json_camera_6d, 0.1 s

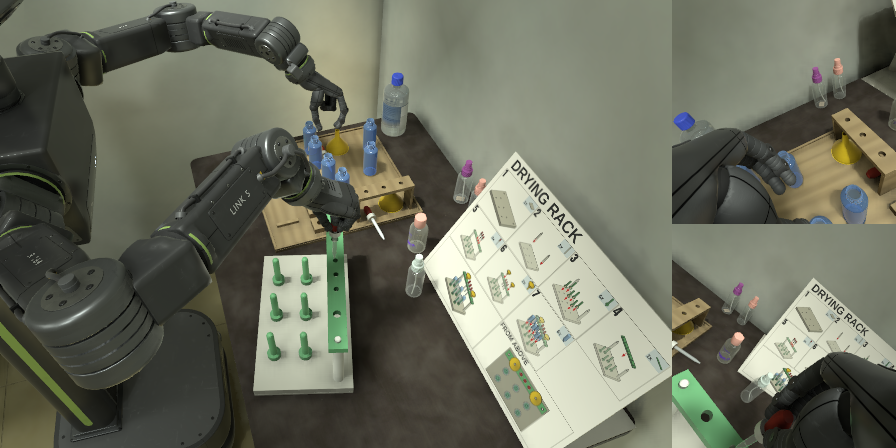R -2 0 845, -1 64 77, 97 -18 16, 5, tips 12 30 105, 21 47 106, 5 47 105, -9 36 47, -18 35 43. L -16 -214 1132, 2 89 45, -92 19 -33, 28, tips 12 -19 105, 19 -59 105, 6 -60 105, -9 -34 55, -18 -33 50. Base. Camera 875, -1 -67 -75
{"right": {"position": [-0.002, 0.000, 0.845], "rotation": [-0.243, -0.747, 0.619, 0.970, -0.181, 0.162], "gripper": 0.005, "thumb": [0.012, 0.030, 0.105], "index": [0.021, 0.047, 0.106], "middle": [0.005, 0.047, 0.105], "ring": [-0.009, 0.036, 0.047], "little": [-0.018, 0.035, 0.043]}, "left": {"position": [-0.016, -0.214, 1.132], "rotation": [0.380, 0.411, -0.829, -0.925, 0.189, -0.331], "gripper": 0.028, "thumb": [0.012, -0.019, 0.105], "index": [0.019, -0.059, 0.105], "middle": [0.006, -0.060, 0.105], "ring": [-0.009, -0.034, 0.055], "little": [-0.018, -0.033, 0.050]}, "base": [0.000, 0.000, 0.000]}

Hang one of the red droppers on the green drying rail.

{"right": {"position": [-0.002, 0.000, 0.845], "rotation": [-0.243, -0.747, 0.618, 0.970, -0.181, 0.162], "gripper": 0.000, "thumb": [0.014, 0.040, 0.101], "index": [0.018, 0.039, 0.103], "middle": [0.005, 0.043, 0.103], "ring": [-0.009, 0.036, 0.047], "little": [-0.018, 0.035, 0.043]}, "left": {"position": [-0.012, -0.219, 1.144], "rotation": [0.369, 0.579, -0.727, -0.925, 0.151, -0.350], "gripper": 0.028, "thumb": [0.012, -0.019, 0.105], "index": [0.019, -0.059, 0.105], "middle": [0.005, -0.060, 0.105], "ring": [-0.009, -0.034, 0.055], "little": [-0.018, -0.033, 0.050]}, "base": [0.000, 0.000, 0.000]}
